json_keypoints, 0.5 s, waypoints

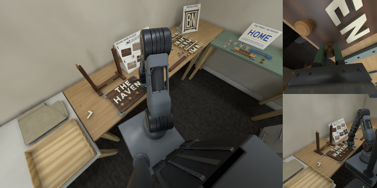R 384 -124 807, 0 0 -100, 96 -27 0, 24. Base. Head -31 60. Camera -3 132 1497, 43 -26 -87, -52 -86 0
{"arm": {"points": [384.2, -123.8, 927.1, 362.7, -117.9, 807.2, 405.5, -129.8, 807.1]}, "base": [0.0, 0.0, 0.000], "head": [-0.544, 1.048]}

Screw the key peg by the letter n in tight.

{"arm": {"points": [383.3, -123.9, 926.9, 381.6, -113.6, 807.0, 385.2, -133.8, 806.9]}, "base": [-0.2, 0.0, 0.000]}
